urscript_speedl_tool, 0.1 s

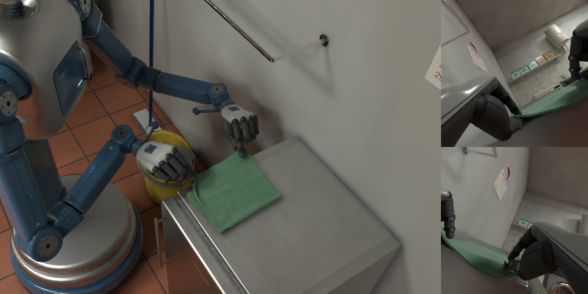R -43 1288 990, 73 56 -40, 36 -81 -47, 0, tips 20 59 175, 26 75 179, 9 63 94, -14 60 83, -30 58 75. L 136 1293 1113, 27 55 -79, -29 83 48, 0, tips 21 -45 176, 25 -65 176, 9 -64 89, -14 -61 80, -32 -59 73. Camera 2176, 3 75 66, 100 -4 0

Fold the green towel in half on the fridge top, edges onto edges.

speedl(in_tool([-0.002, -0.006, 0.003, 0.00, 0.00, 0.00]), a=5) # right
rq_move(229) # right
set_thumb([-0.001, -0.040, -0.003]) # right
set_index([-0.009, 0.035, -0.002]) # right
set_middle([-0.005, -0.006, 0.039]) # right
set_ring([0.001, -0.002, 0.010]) # right
set_little([0.003, -0.011, 0.017]) # right
speedl(in_tool([0.000, 0.000, 0.000, 0.00, 0.00, 0.00]), a=5) # left
rq_move(255) # left
set_thumb([0.000, 0.000, 0.000]) # left
set_index([0.000, 0.000, 0.000]) # left
set_middle([0.000, 0.000, 0.000]) # left
set_ring([0.000, 0.000, 0.000]) # left
set_little([0.000, 0.000, 0.000]) # left
